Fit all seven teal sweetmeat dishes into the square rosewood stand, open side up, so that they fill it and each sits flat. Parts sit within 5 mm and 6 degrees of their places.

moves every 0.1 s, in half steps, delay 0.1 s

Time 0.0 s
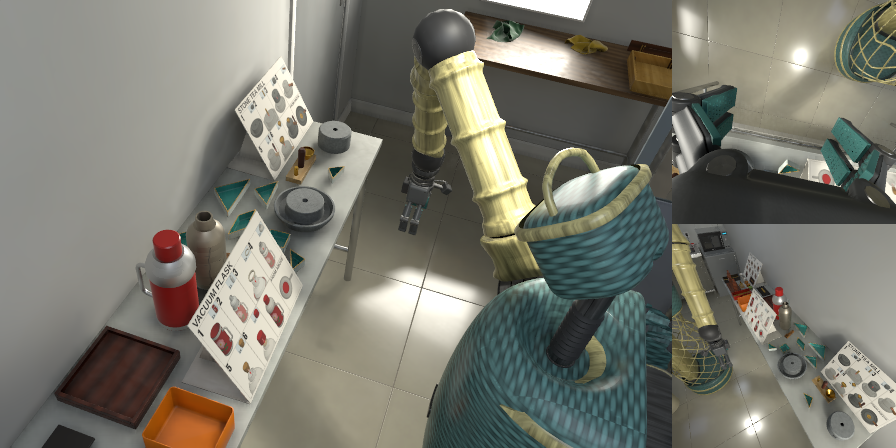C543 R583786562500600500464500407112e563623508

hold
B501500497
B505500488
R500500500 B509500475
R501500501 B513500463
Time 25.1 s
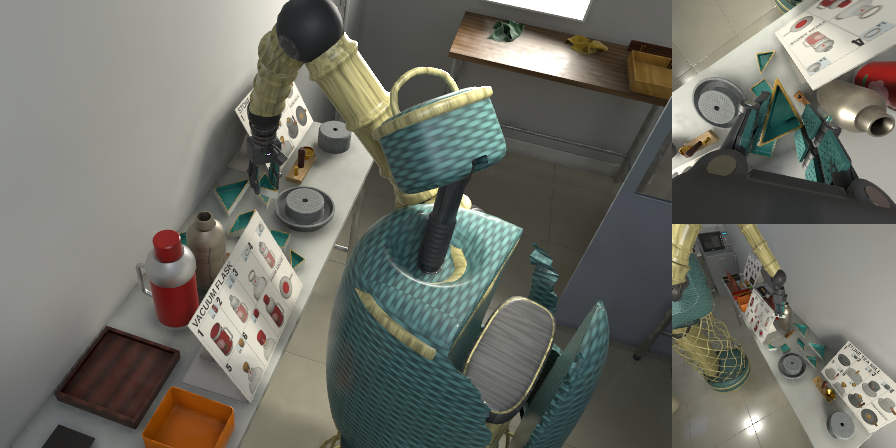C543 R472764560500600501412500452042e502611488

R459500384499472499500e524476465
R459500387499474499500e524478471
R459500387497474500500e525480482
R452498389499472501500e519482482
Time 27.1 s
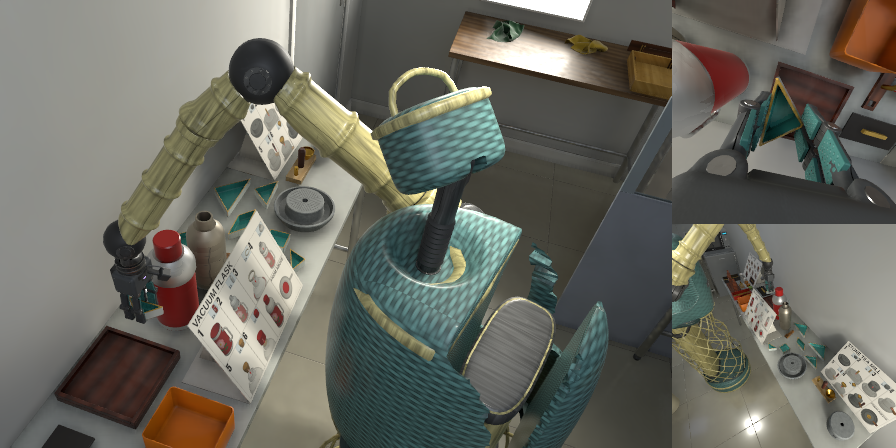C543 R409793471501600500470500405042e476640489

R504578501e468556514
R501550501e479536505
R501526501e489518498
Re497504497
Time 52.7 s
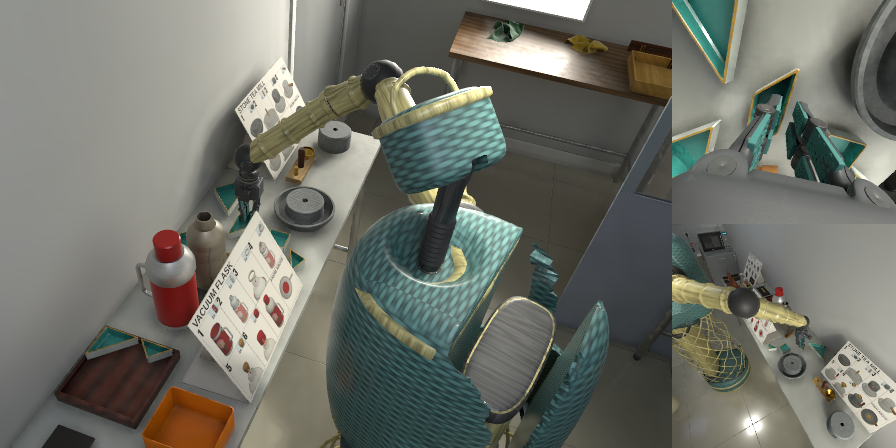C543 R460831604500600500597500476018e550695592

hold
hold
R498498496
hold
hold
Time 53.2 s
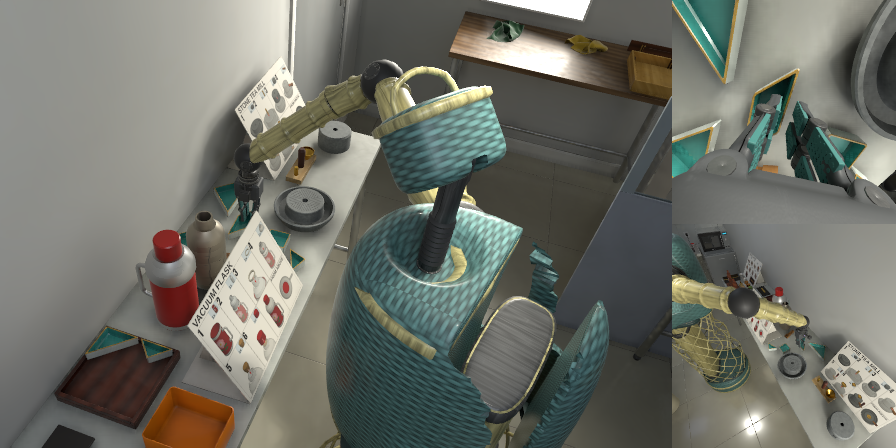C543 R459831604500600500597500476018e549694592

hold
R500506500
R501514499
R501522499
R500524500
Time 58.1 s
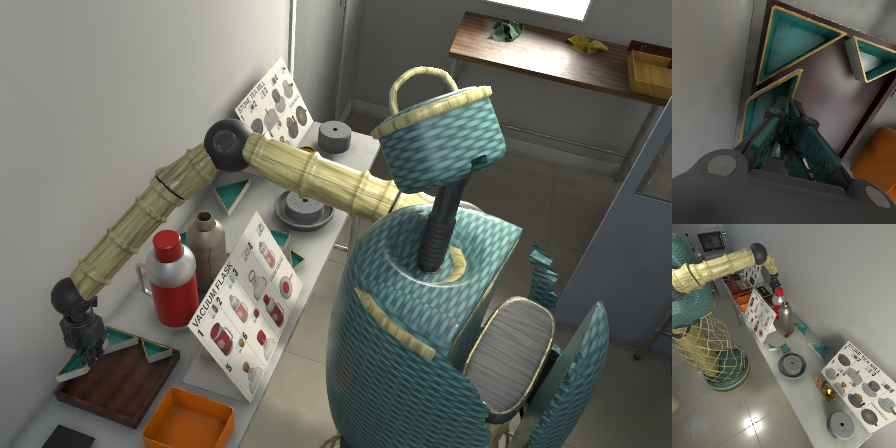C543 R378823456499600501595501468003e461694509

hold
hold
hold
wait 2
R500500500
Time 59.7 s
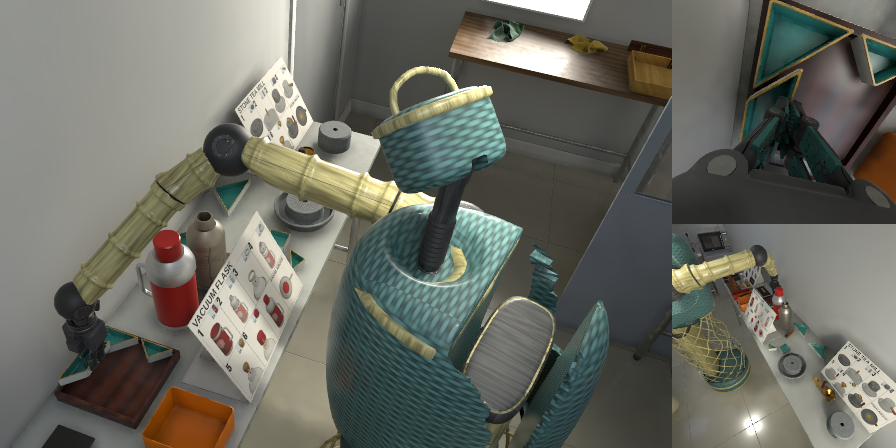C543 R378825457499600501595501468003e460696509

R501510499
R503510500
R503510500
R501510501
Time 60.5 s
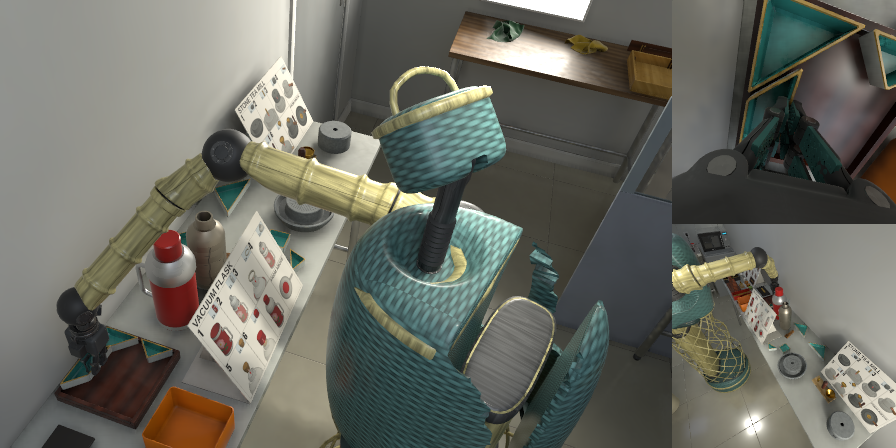C543 R378830457499600501595501468003e460699508

R497508500
R499510501
R500510500
R500508500
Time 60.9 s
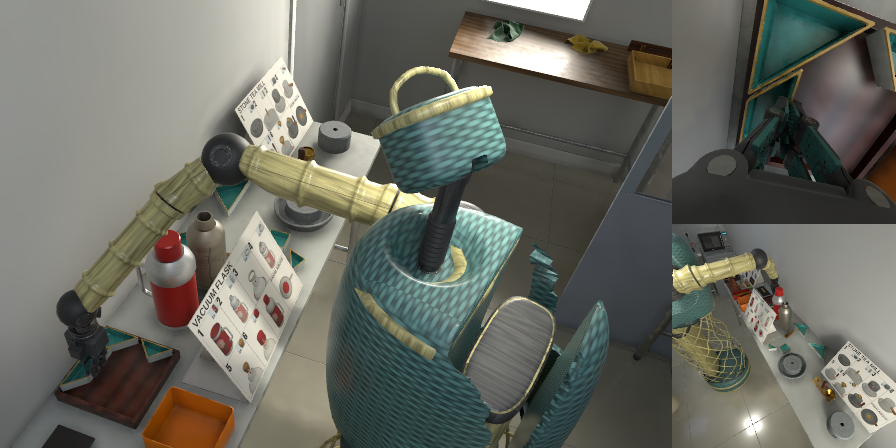C543 R378832457499600501595501468003e459701507

R500498500
hold
R500500500
hold
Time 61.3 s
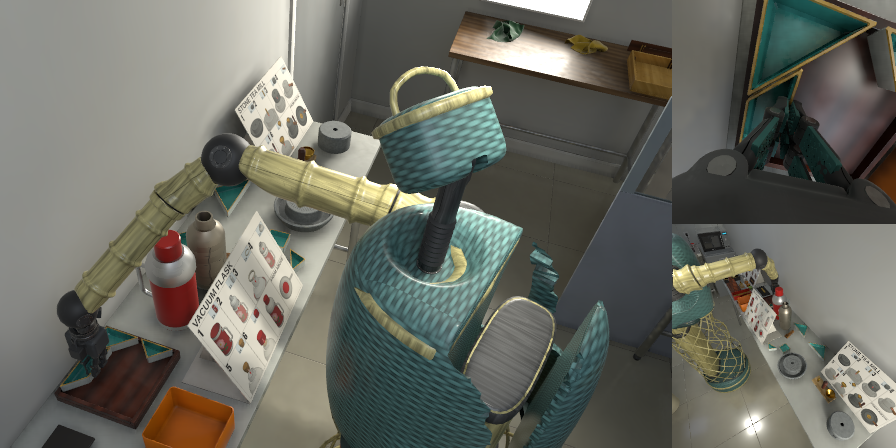C543 R378832457499600501595502468003e459701507

hold
hold
R500500500500500500514
R500500500500500500508
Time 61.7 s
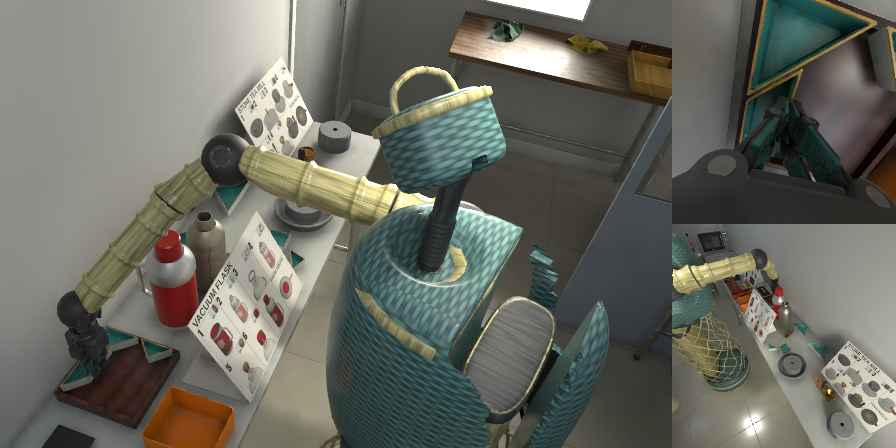C543 R378832457499600501595502468005e459701507

hold
hold
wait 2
R501492499
R501480499
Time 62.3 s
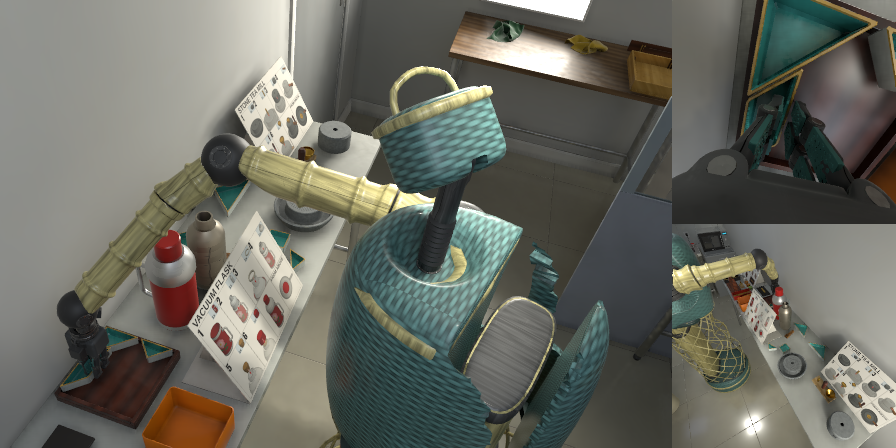C543 R378832457499600501595502468014e459700507

R501452501
R507426504500500500505
R527406511e524420533
R549398520500502500500e536408549
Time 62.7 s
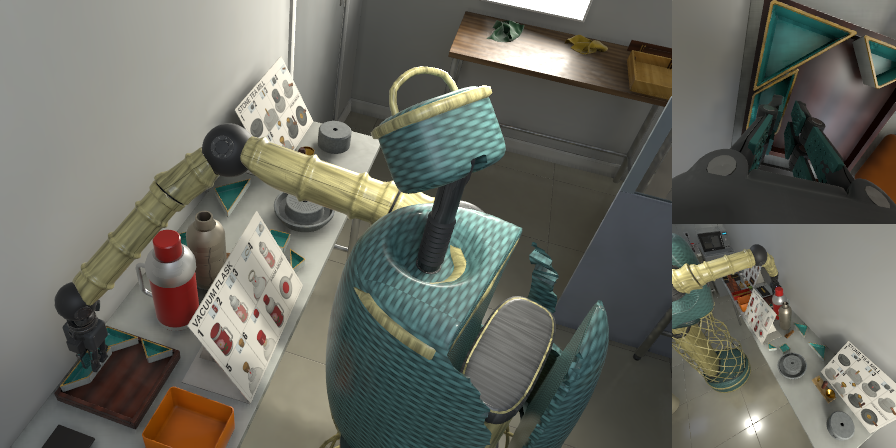C543 R379821458498600501595502468019e462688511

R575394533499504499497e551388557
R595398544499506499500e564382561
R606398550500506497500e575384566
R606398553500506497500e584392568
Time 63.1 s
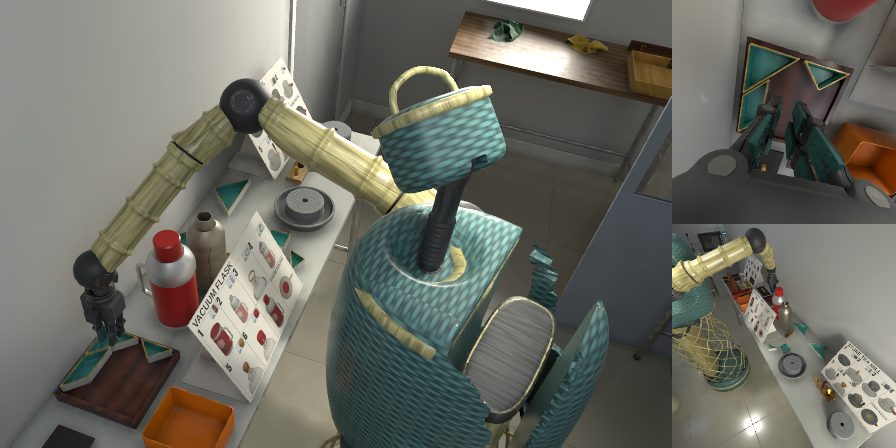C543 R396799465497600501594503465016e476663523

R606398556500506497500e592398565
R606400559500508497500e601404565
R605410560498508496500e603418562
R602424560498506496500e605432560
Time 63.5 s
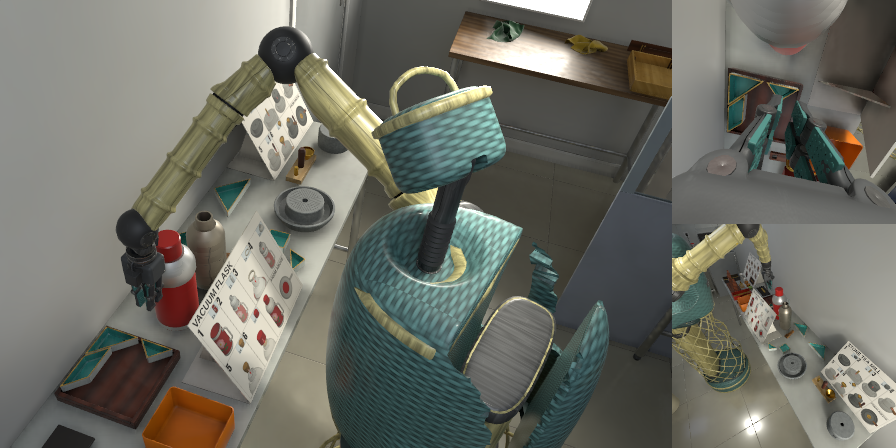C543 R419777477497600501592503460016e497642536

R601452565500506497500e599450558
R598478568500508497500e589466554
R597494569500508497500e585476553
R594500569500506497500e582482550
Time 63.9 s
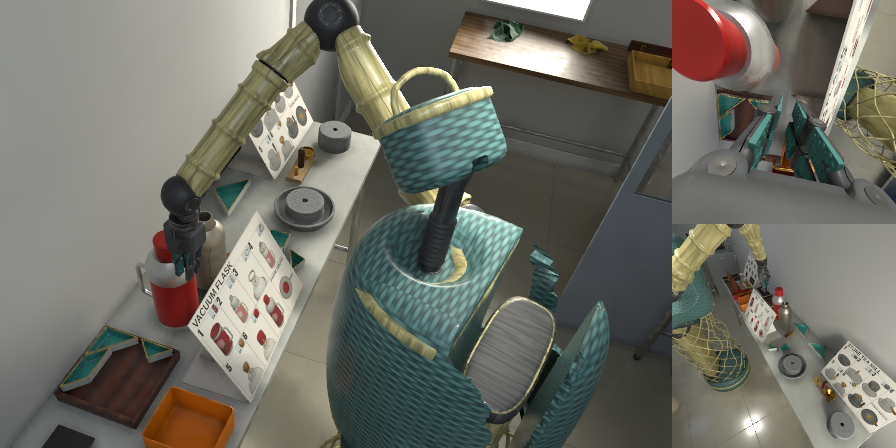C543 R441768491498600500590502456016e518632548

R593502574500506497500e586486548
R590502577500508497500e590492550
R590500579500508497500e597496551
R589500581501508499500e603498548
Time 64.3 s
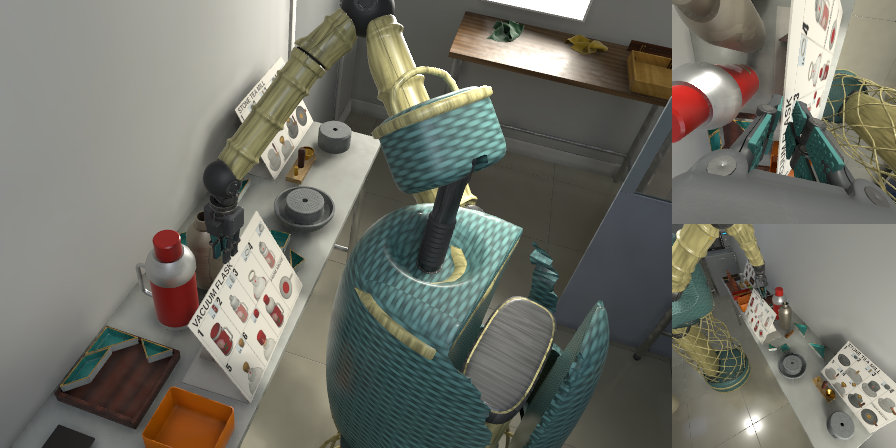C543 R460768507498600500587501451016e538630559

R586506584501506499500e603506548
R583516584501506499500e598514546
R578538587501508499500e584526544
R578564590500508497500e570538545
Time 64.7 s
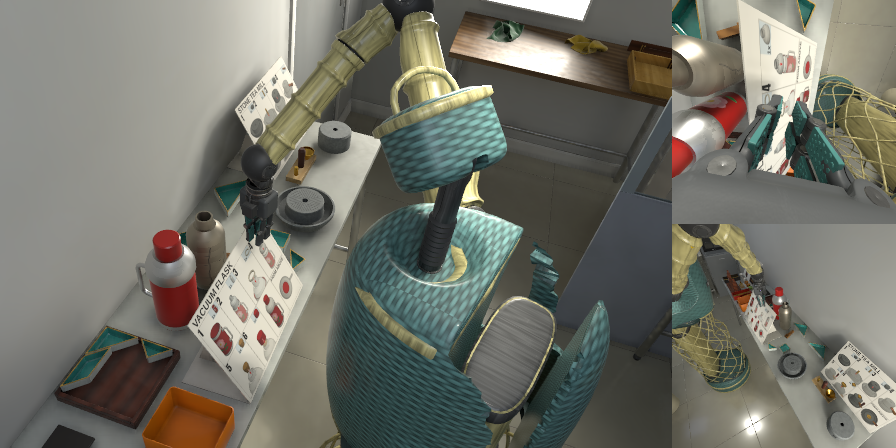C543 R479771524498600500585501447016e560633569

R574586594500508497500e556550546
R571598597501506499500e546556545
R568604597501506499500e542562543
R565602595503508497500e537564542
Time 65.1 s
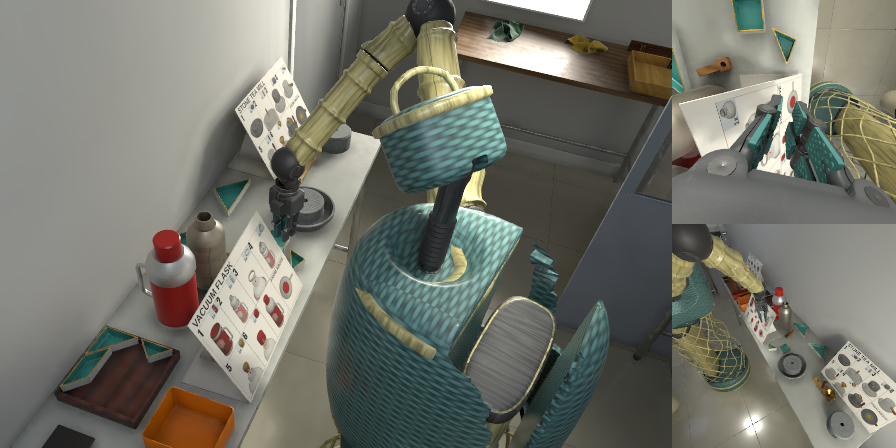C543 R495789545499600499582500443016e572646579

R555600588504508498500e526564537
R543600577503506500500
R527600554501506499500
R514598532501506499500e464564524
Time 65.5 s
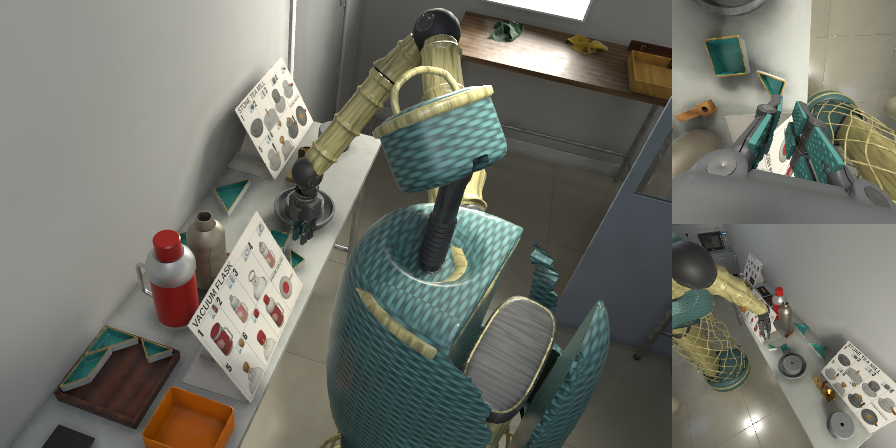C543 R506811562500600499579500439016e574659586

R503592514e461564522
R502578504
R501550501
R501526499
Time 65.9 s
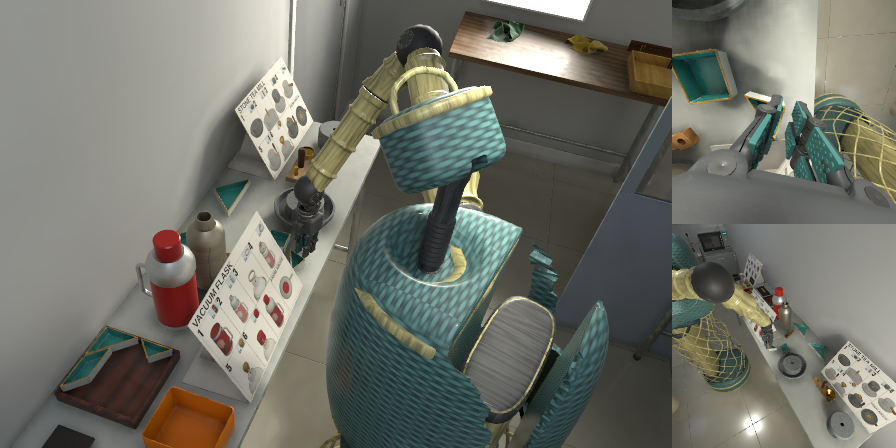C543 R507829565501600499578499437016e566670590

hold
R499502499
hold
R500500500
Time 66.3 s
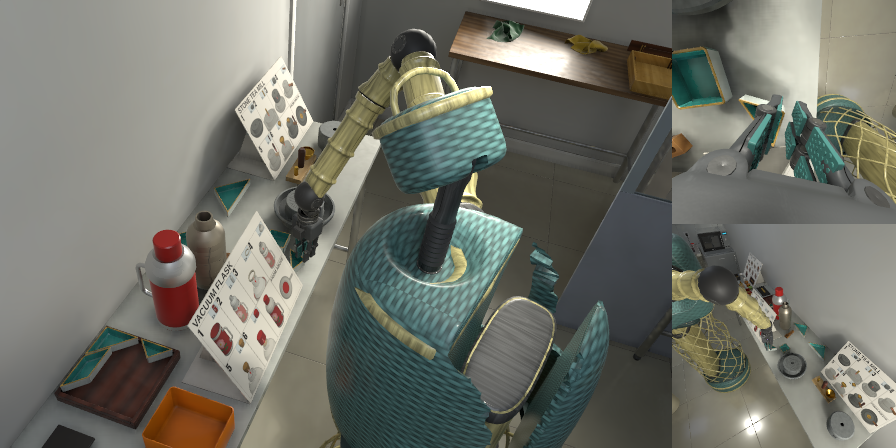C543 R507831565500600500578500437016e565671590

hold
R500506497
R500514497
R499522499
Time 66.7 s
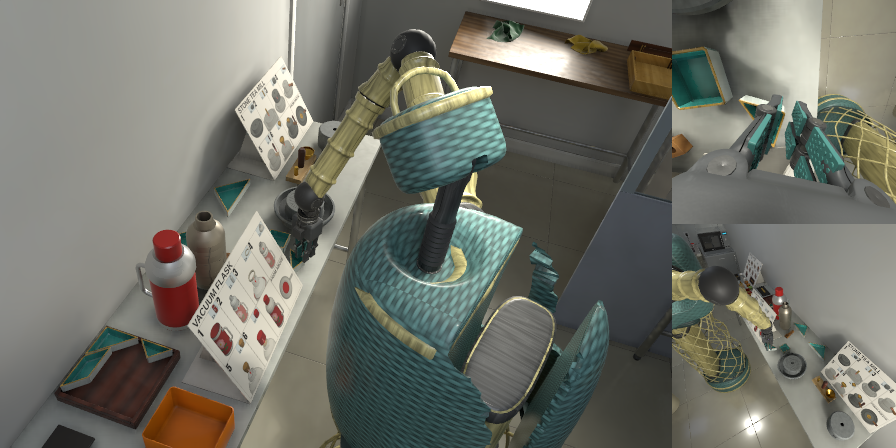C543 R507832565500600500578500437016e564672590

R500526500
R501522499
R501516499e500518506
R499508499e506512505
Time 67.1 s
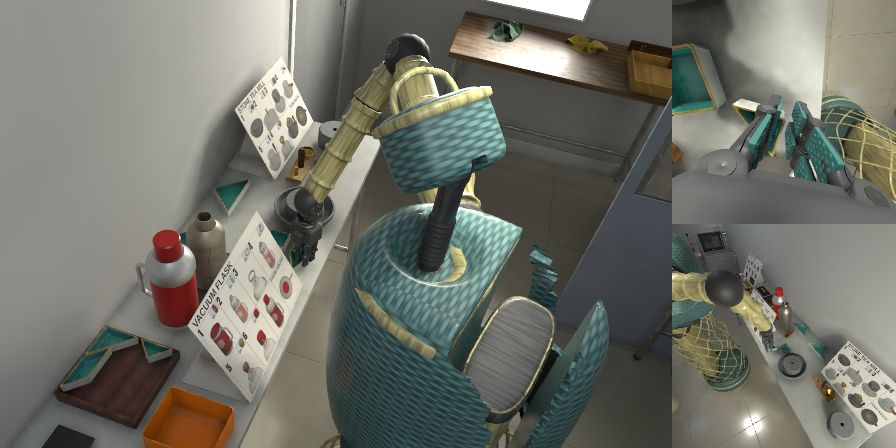C543 R507837565501600500578499437016e562676591

Re503504503
hold
R501500499500500500484
hold
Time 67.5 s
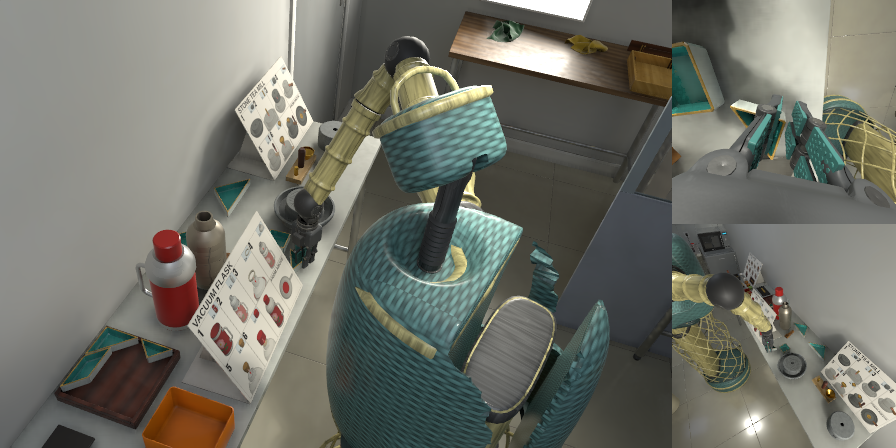C543 R506838565500600500578500437016e562677591

hold
hold
hold
hold
hold
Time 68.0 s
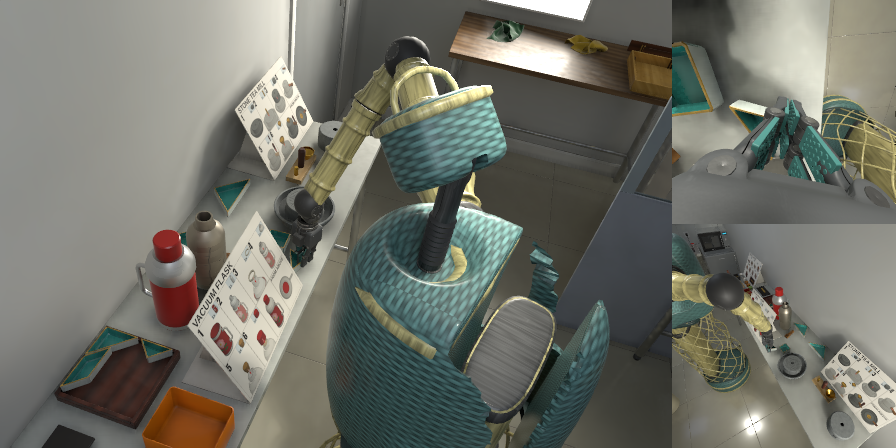C543 R507838565500600500578500437002e562677591

hold
R500500497
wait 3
R499492499
R499480499
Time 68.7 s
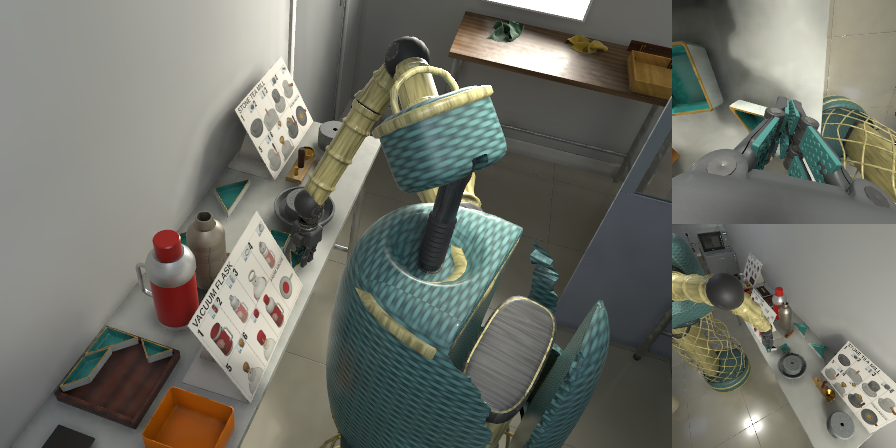C543 R507837564500600500578500437002e563677591

R499454499
R499428499
R500408497e547434484
R501398499e560432482
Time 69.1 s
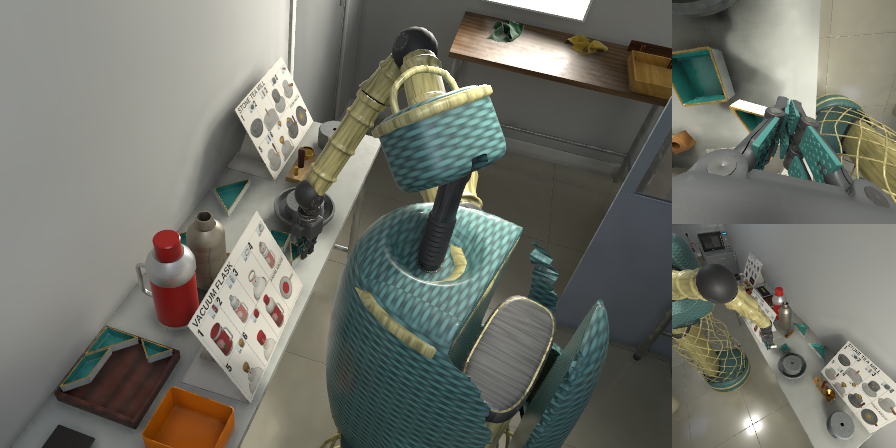C543 R507824565500600500578500437002e569666589

R500396497500500500500e563434479
R497396494e555438475
R491398486501502499500e547440472
R483398471e533440470
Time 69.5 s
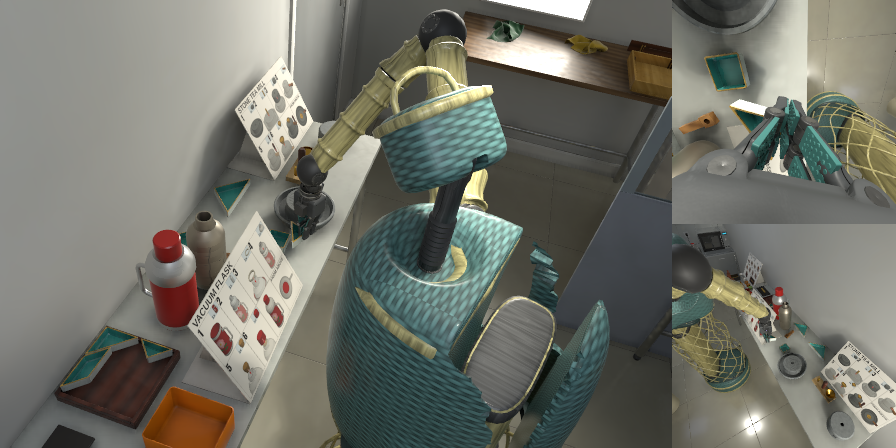C543 R506802563499600500577501437002e582652583

R468396446499504499500e507438466
R455396424499508499500e484434461
R445398409500508500500e467434456
R437400400500508500500e457434452
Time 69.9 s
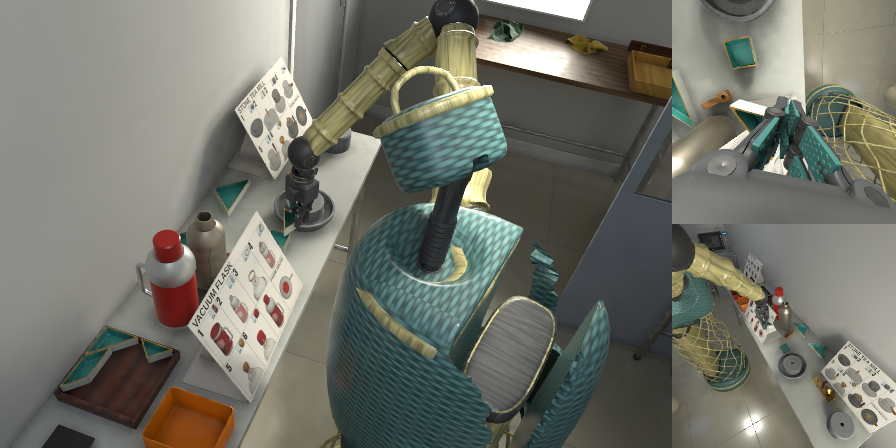C543 R497779549499600501574501433002e580638575

R434410397500508500500e445440453
R432426400499508501500e434448454
R429452403497508500500e416458453
R426478403497510500500e400470452
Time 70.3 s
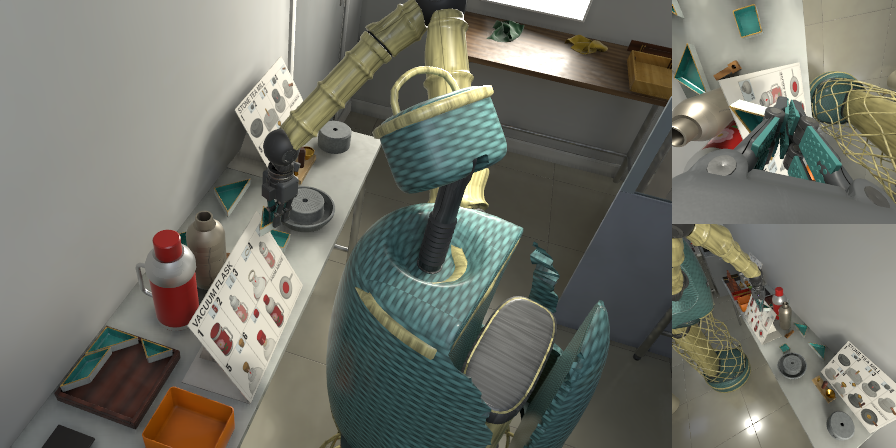C543 R483764528500600501570501429002e565625564

R423494403499510501500e391480450
R421498406499508501500e391484447
R419498407499508501500e394490444
R417500410499508501500e398496442
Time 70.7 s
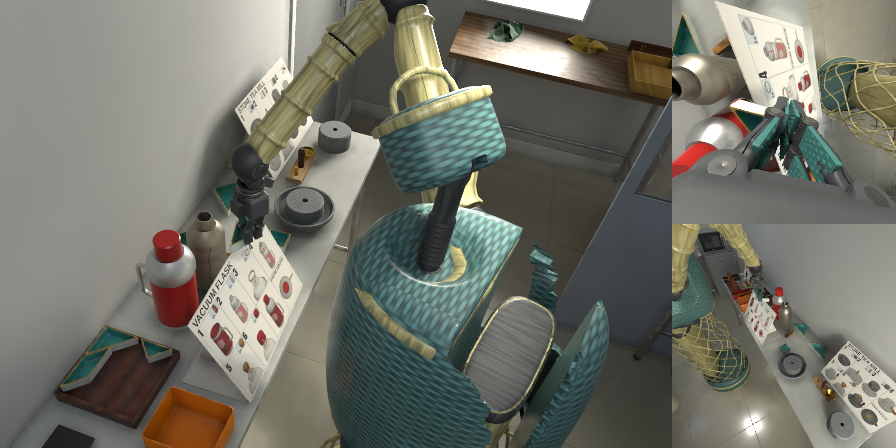C543 R466763508500600502565501424002e541621552

R414502413499508501500e401502442
R413502415499510501500e405506441
R411504416500510503500e408510438
R411510416500508503500e408516438
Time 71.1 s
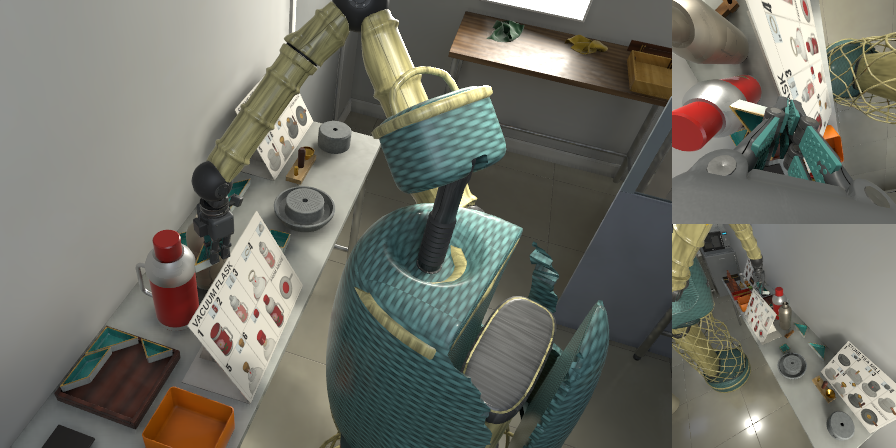C543 R448763491500600502560501420002e520622539

R410530418499508501500e402528435
R406552422499508501500e395544434
R400576428500508503500e389562432
R396590433500510503500e388574430
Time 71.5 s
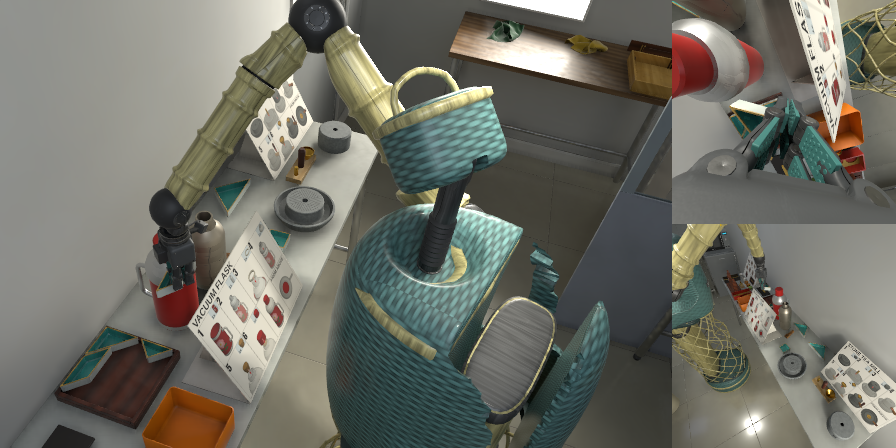C543 R428773475500600502555501416002e497632525

R396600435499510504500e392586431
R397604438499508504500e398596431
R398606442500508503500e406606434
R401606448500508503500e418610439
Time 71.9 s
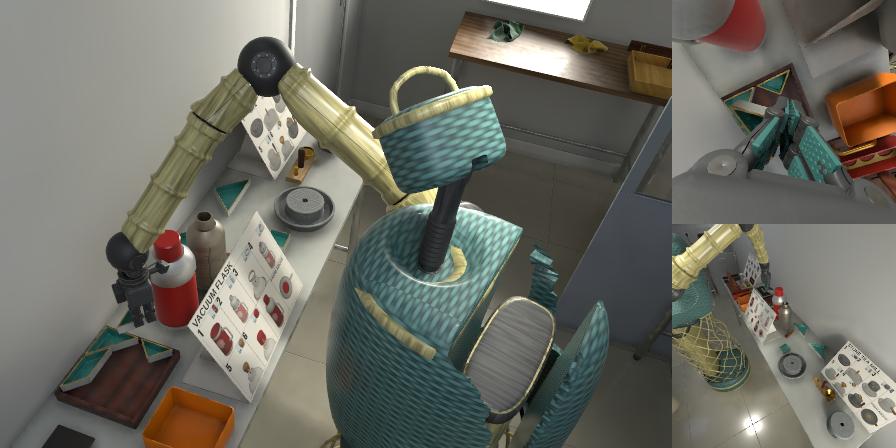C543 R406795462501600502549501413002e475653511

R415604460502508504500e434604445
R436600472500506506500e448594456
R462590482499504504500e463578469
R483574492500502503500e473560476
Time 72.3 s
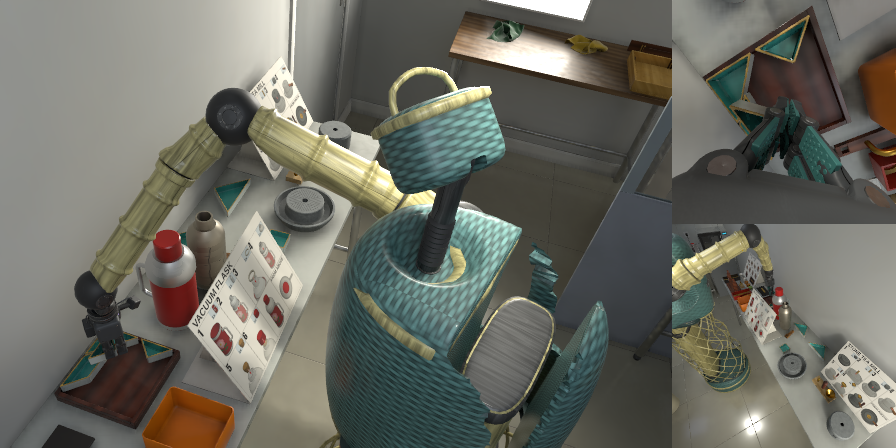C543 R392816456500600502545502411002e463674502

R493548496e487536488
R497526497
hold
R501502499
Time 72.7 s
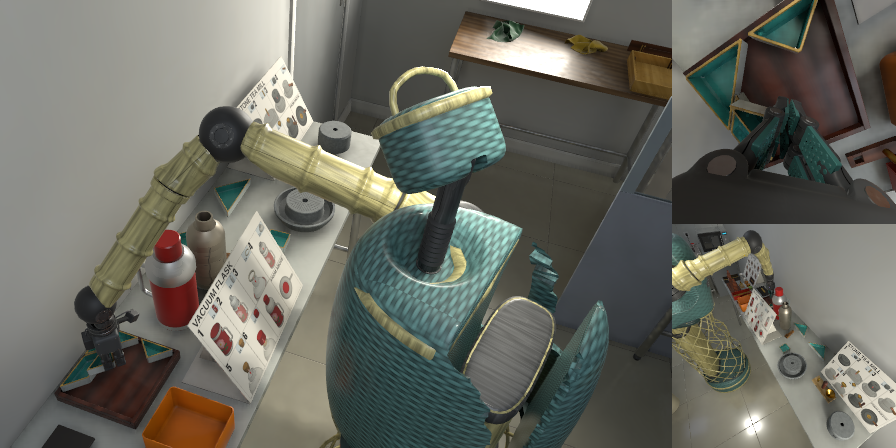C543 R391823455499600502545502411002e461679500

hold
hold
R500500500
R501504499
R501508499
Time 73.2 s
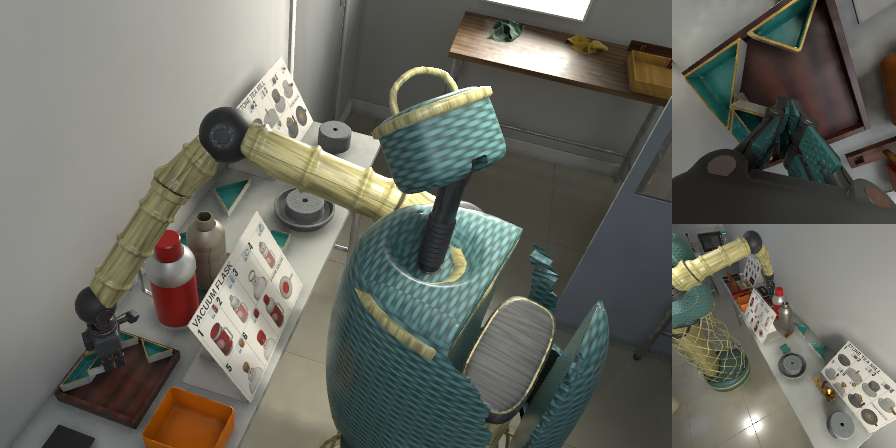C543 R391824455499600502545502411002e461679500

R501510499
R500510500
R497510500
R497510500
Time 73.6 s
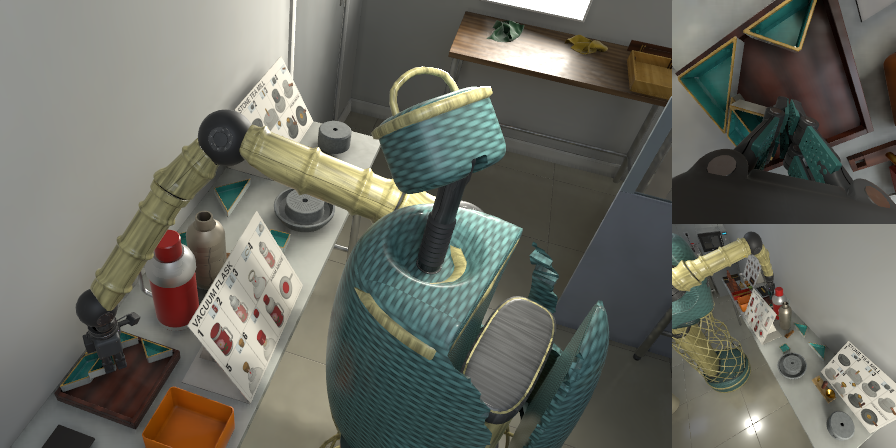C543 R391826455499600502545502411002e460681500

R497508500
R496508502
R499510501e499512507
R501512501e501516514
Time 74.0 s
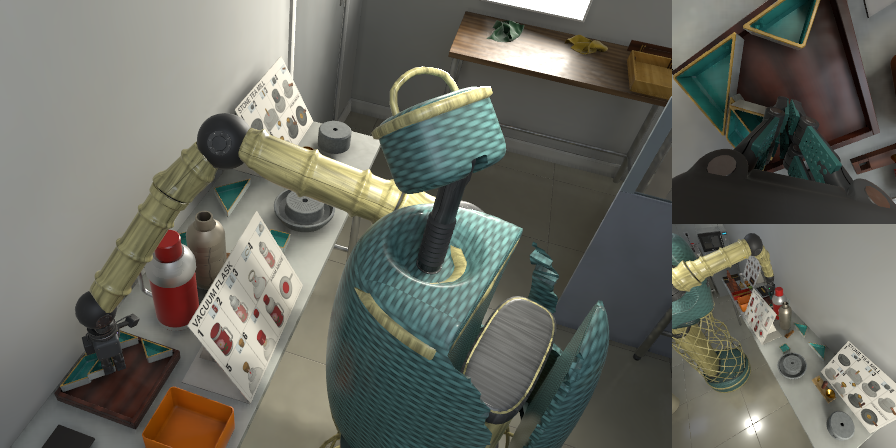C543 R390828455499600502545502411002e460684500

R500512500e501516511
R500510500e499516510
R501508499e499514510
R501510499e499514507
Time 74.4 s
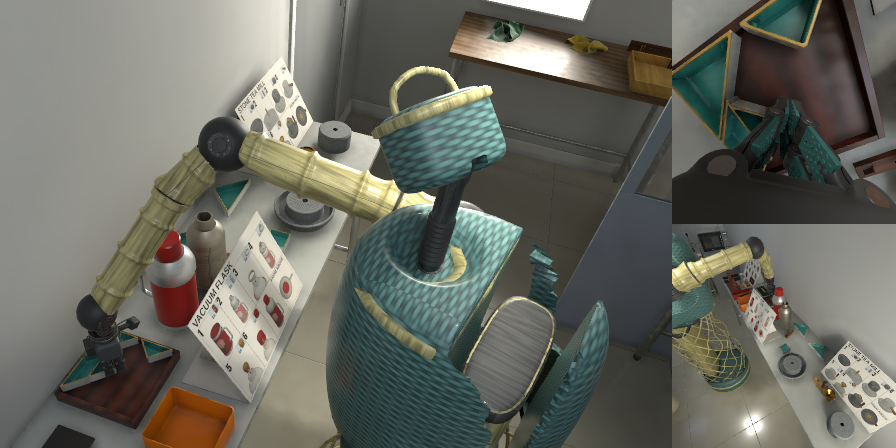C543 R390831455499600502545502411002e460687503

R500512500
R500510500
R500506500
R500498500
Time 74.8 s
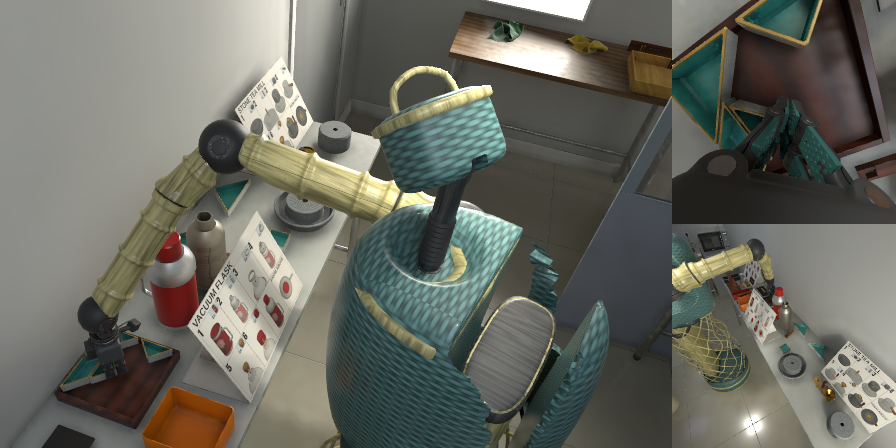C543 R390832455499600502545503411002e460689503

hold
R500500500
hold
hold
hold
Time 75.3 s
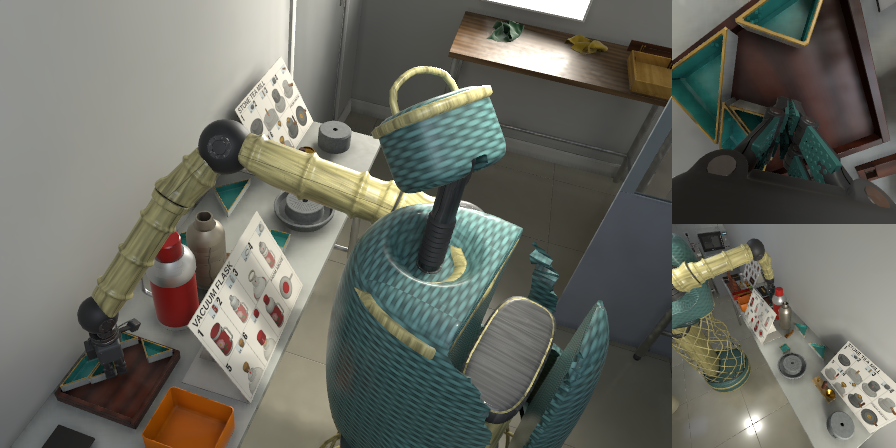C543 R390832455499600502545502411002e460689503

R500500500500500500514
R500500500500500500507
hold
hold
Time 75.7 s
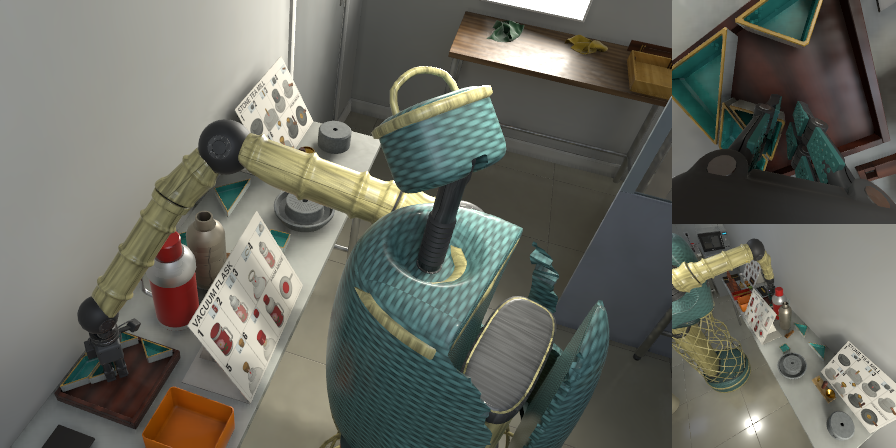C543 R390832455499600502545502411013e460689503

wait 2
R500492500
R501478499
R500452500
R501428501500500500505
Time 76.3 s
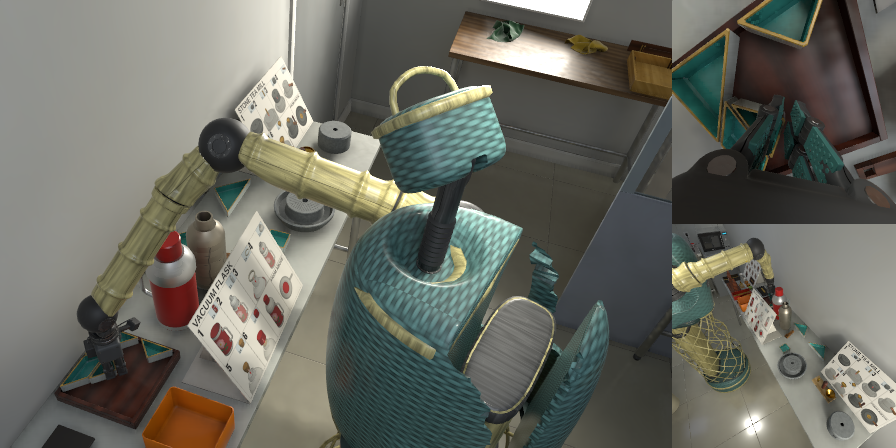C543 R390829455499600502545502411013e461684503

R501410501e521438516
R500402500e525436520
R501400501e526436519
R504398501e529432518
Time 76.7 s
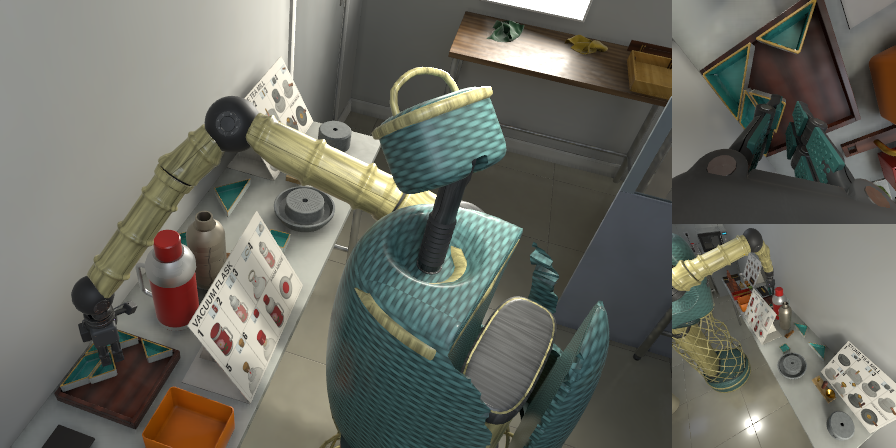C543 R390810455498600502545503411018e466670506

R512398514500502500500e535430524
R521398530500504500500e544428535
R537398555499506499500e559424554
R552398577499510499500e574418567
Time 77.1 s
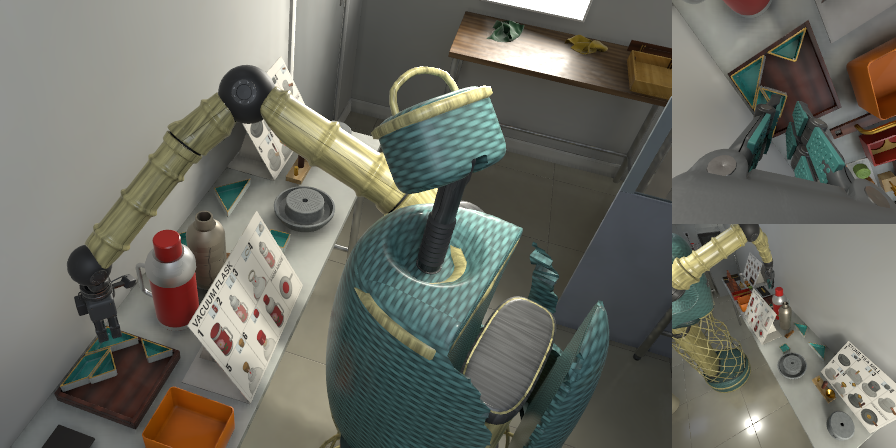C543 R394788460498600502543503410018e476653514

R564398593500512497500e586420575
R571398600500512497500e597422578
R570406602499514499500e601432576
R567416602499514499500e602442572
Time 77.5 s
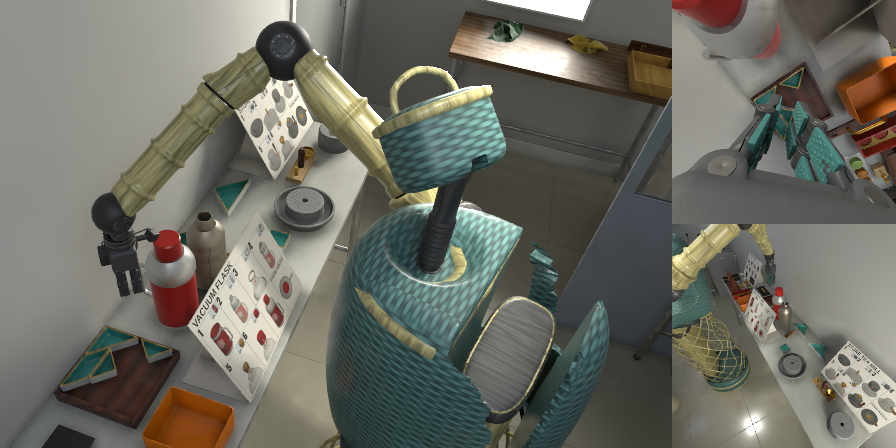C543 R408766480498600502535503406018e496636529

R566442603500514497500e592460568
R567468604500514497500e585474564
R566488603500512497500e578484560
R566498603500512497500e575492557
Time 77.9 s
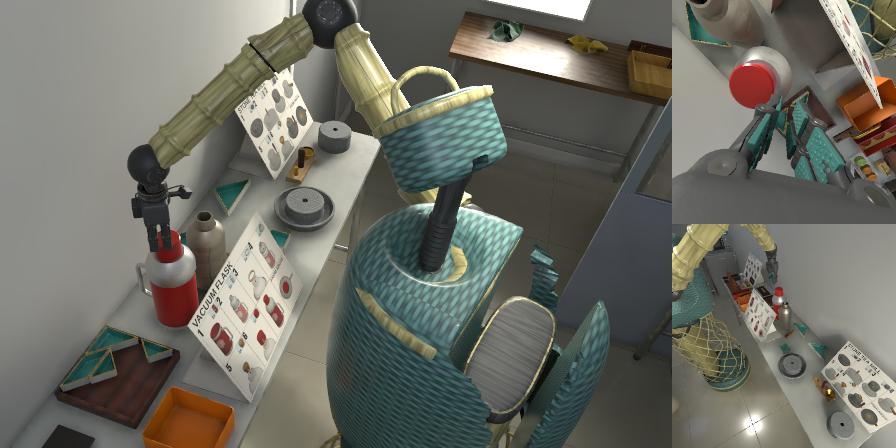C543 R422755502498600501525502403018e516629543

R566500603500514497500e576496556
R567502602500514497500e579498553
R566500603501514499500e579500550
R567500602501514499500e581502547
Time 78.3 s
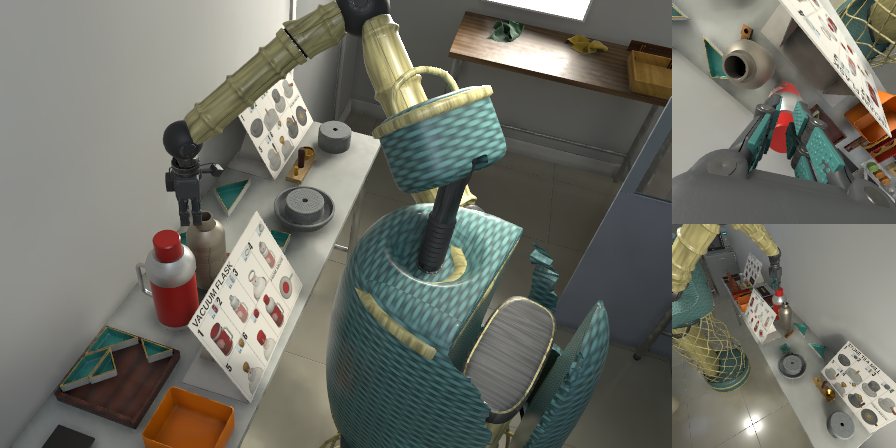C543 R437755523499600501516501401018e534629555

R570500602500514500500e586502546
R573502599500514500500e586506543
R575510598501514499500e583510540
R575524596500512497500e577518537
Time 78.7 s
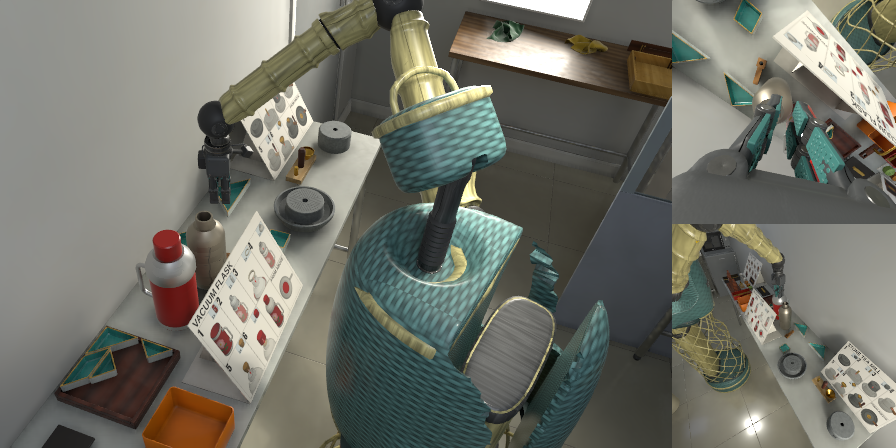C543 R452755545499600501505501400018e553630565

R577550594500512497500e567528539
R578574593501514499500e556536540
R578594587501514499500e543542539
R576602580501514499500e533548538
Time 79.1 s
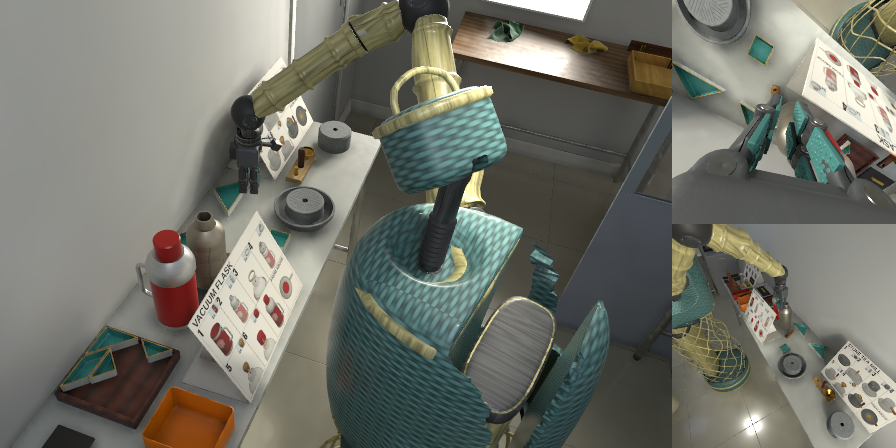C543 R469767565500600500496500400018e566638574

R561604561501512499500e511546532
R543602542500512500500e490544526
R524602522501514501500e467540519
R509600508503514500500e450542514
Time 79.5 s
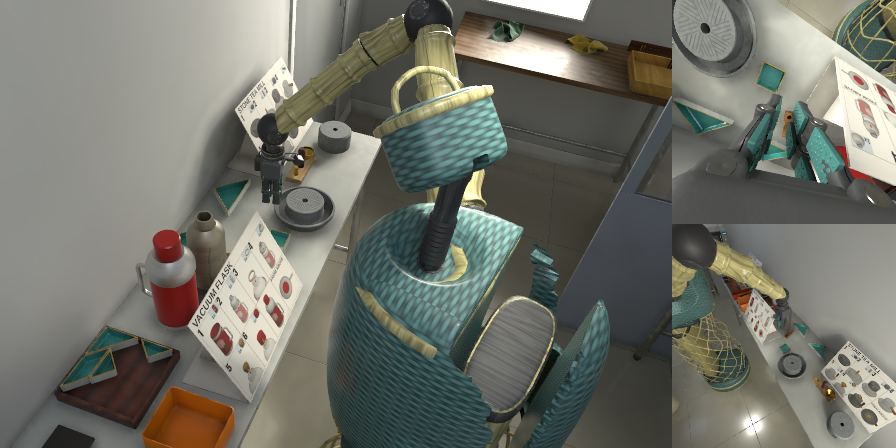C543 R481789577500600499486499401018e565648580

R503602500501512499500e438546511
R501600499500512500500e435548509
R500600500501510501500e435550509
R497598500501508501500e438556509
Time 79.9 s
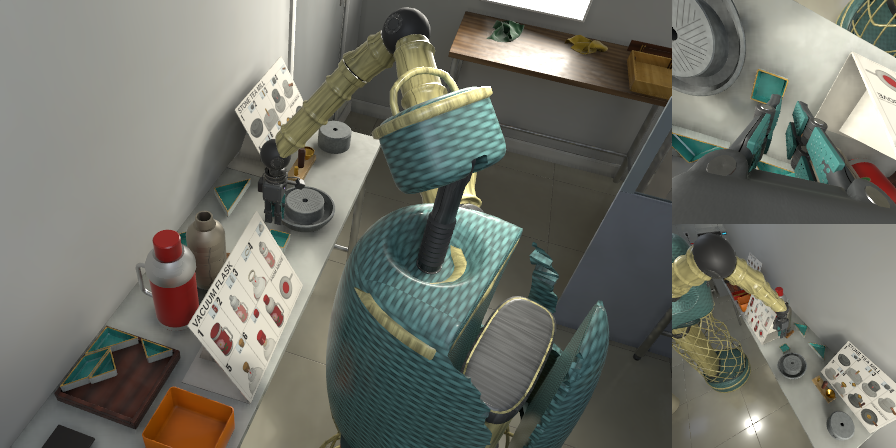C543 R482811578500600500477500403018e552659582

R499590499
R500574497
R500548497
R499524499
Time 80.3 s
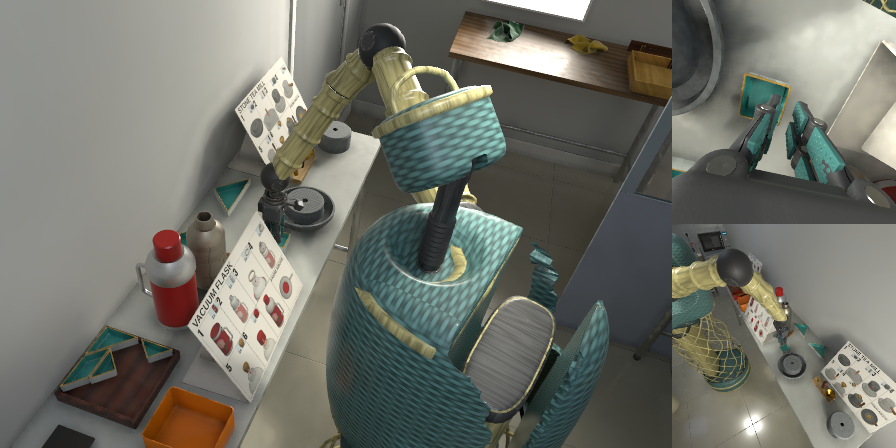C543 R482829578500600500474500403018e542668583

hold
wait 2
R501500499
hold
R499506499
